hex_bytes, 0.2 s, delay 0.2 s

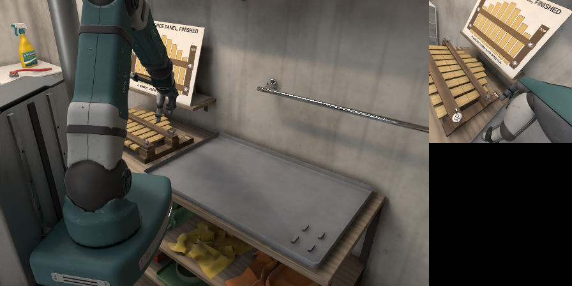R -173 459 1104, -20 98 4, 38 4 92, 47, tips 16 4 124, 15 89 125, 6 44 74. Base. Camera 650, 0 46 89, 100 0 0

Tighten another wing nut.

done
